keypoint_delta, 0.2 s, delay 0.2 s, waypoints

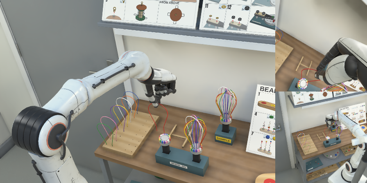R -35 794 1043, -1 100 1, 55 -1 83, 0, tips 21 57 177, 23 78 179, 9 62 101, -14 58 90, -30 56 81. Base. Camera 1098, -8 57 81, 99 14 0

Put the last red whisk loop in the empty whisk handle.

R512504491500500499500500499t501504499i501496499m500500501r500500501l500500500 B500500500
